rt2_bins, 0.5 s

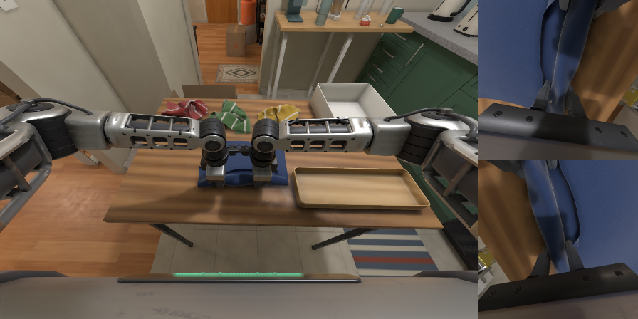R 370 -62 865, 0 -1 -100, 100 -2 0, 29. L 371 63 865, 0 0 -100, -100 2 0, 29. Base. Head 0 54. Camera 113 0 1338, 58 0 -81, 0 -100 0

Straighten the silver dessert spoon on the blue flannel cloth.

0 128 128 128 128 128 128 206 128 128 128 128 128 128 203 128 128 128 128 128
